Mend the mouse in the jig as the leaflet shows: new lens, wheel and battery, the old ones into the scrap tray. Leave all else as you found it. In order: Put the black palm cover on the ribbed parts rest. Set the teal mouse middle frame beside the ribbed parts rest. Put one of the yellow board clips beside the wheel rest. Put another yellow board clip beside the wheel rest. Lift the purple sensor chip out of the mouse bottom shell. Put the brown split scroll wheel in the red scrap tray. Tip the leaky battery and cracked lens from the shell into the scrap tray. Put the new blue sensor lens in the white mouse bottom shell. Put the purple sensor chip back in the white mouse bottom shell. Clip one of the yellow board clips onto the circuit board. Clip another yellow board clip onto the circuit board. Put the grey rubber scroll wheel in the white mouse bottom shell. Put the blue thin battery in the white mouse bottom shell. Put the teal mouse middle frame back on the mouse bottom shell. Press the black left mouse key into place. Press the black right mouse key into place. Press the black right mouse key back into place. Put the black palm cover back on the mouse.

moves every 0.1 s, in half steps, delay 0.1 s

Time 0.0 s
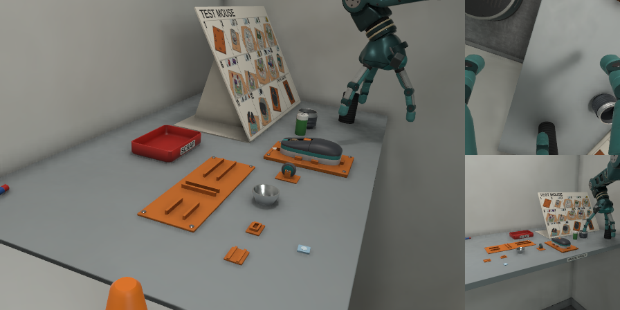C522 R581558480500600500415500553148t500416653i573542653m427542653e608476444

hold
R499496510504494499500
R496488526513484500500
R494482536519478500500
R494482536520476498500
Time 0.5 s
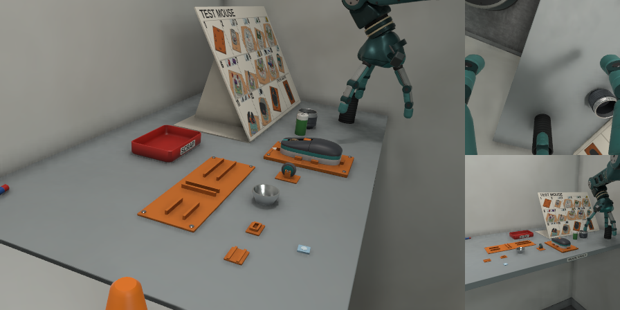C522 R581556484500600506411497546148t500416653i573542653m427542653e608477443

R490482537520476498500
R489482539520476498500
R489480540518474497500
R487478540518474497500
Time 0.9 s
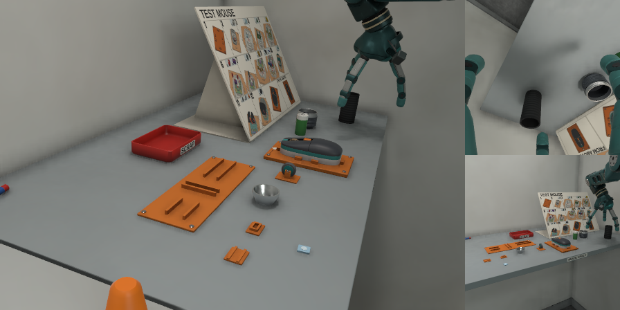C522 R579552493499598520404493528148t500416653i573542653m427542653e608480441

R485478537518474497500
R484478535516472495500
R482476534517472493500
R480478535517472493500
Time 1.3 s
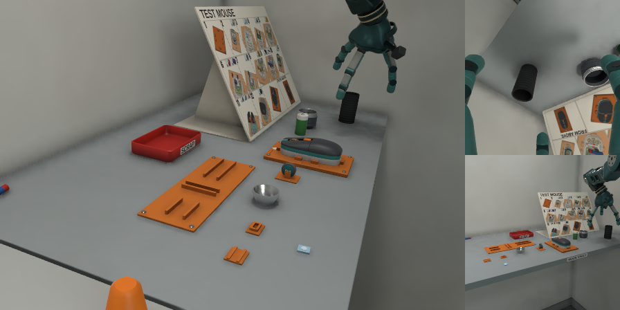C522 R575547502496595531400494507148t500416653i573542653m427542653e607480439

R480480534517472493500
R481480532517472493500
R480480527515472492500
R480480527516472491500
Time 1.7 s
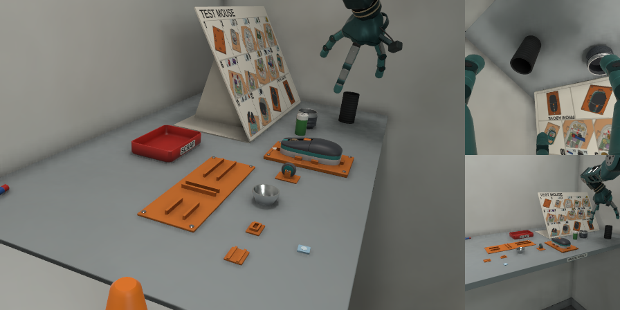C522 R571542509493591542401500485148t500416653i573542653m427542653e606480438

R479482527516470489500
R477484524516470489500
R476484522515470488500
R475484519515470488500
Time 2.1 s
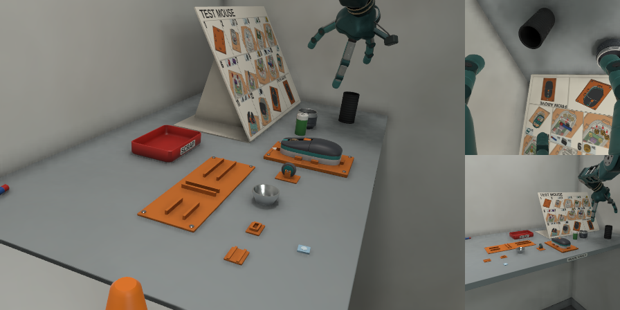C522 R566538515491586550407511464148t500416653i573542653m427542653e605480437

R473486518515472488500
R473488518515472486500
R471488518516470484500
R470490513514470484500
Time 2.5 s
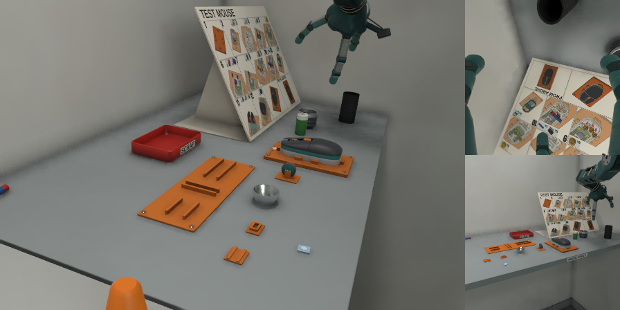C522 R560535519488582556419525446148t500416653i573542653m427542653e603479436

R469490511514472484500
R467490510514472484500
R466490508515472482500
R466490508515472482500
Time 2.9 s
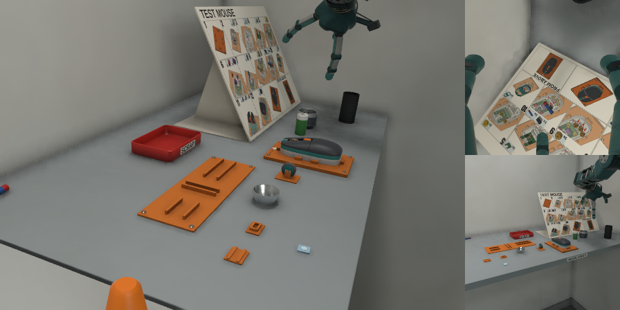C522 R553533522485578561437541434148t500416653i573542653m427542653e601478435

R475494504511478487500
R489498501
hold
hold
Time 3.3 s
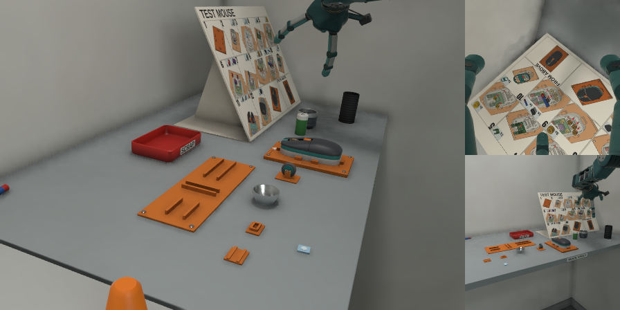C522 R549532523484575564449550429148t500416653i573542653m427542653e599476435

R499500497500500500500
R482506477
R466512455498496499500
R459514444
R460516442497496501500
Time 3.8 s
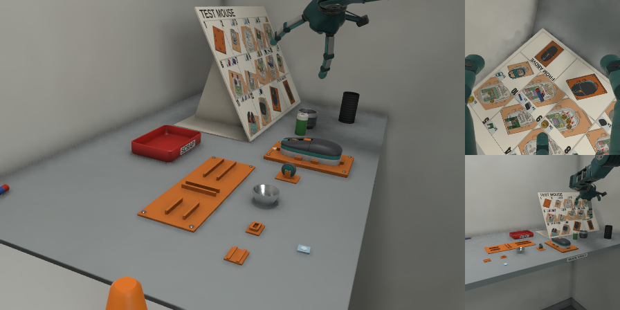C522 R545533518483575564450549428148t500416653i573542653m427542653e597475433

R461514447496496501500
R466514451496496499500e465462486
R475506466
hold
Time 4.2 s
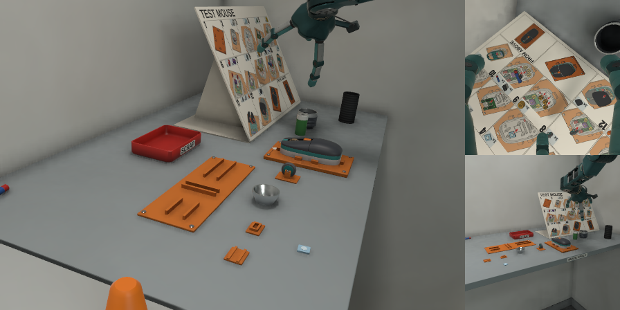C522 R537536506481576562452548426148t500416653i573542653m427542653e591471429

hold
hold
hold
R490508472498498499500e509528478
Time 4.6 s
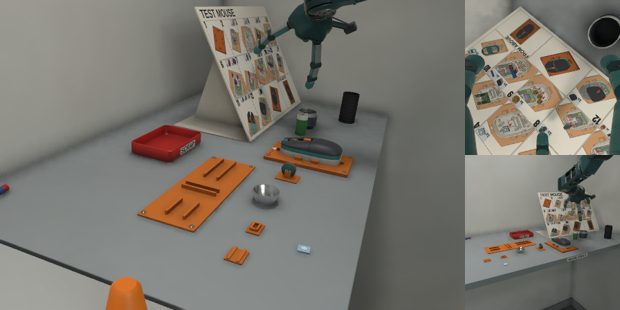C522 R536536504481577561453548426148t500416653i573542653m427542653e590469428

R480514441496498499500
R478514425497498497500
R476510427499498497500
R478512427497498497500
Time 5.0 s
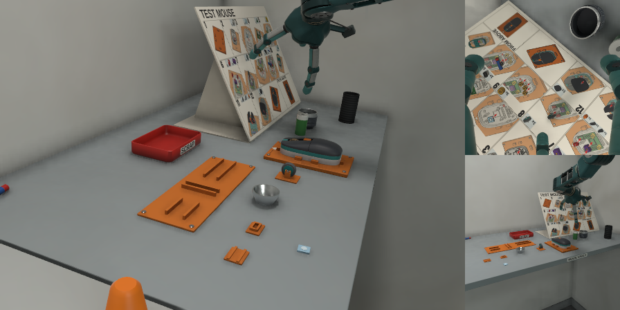C522 R532538494481578560454547424148t500416653i573542653m427542653e590475421

R478512432497498497500
R478514432497498497500
R480512434496498499500
R487506458
